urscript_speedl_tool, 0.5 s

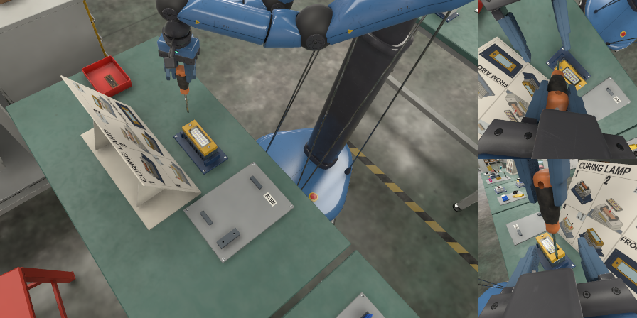R -133 795 720, 14 31 -94, -98 -8 -17, 65. L -118 729 661, 0 100 0, 96 0 -29, 31. Base. Camera 1824, 5 88 48, 100 -5 0

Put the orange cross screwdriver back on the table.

speedl(in_tool([0.052, -0.018, -0.029, -0.35, 0.45, 0.19]), a=5) # right
rq_move(90) # right
speedl(in_tool([0.027, -0.009, -0.003, 0.01, -0.01, -0.32]), a=5) # left
rq_move(254) # left
set_base([0.000, 0.000, 0.000])
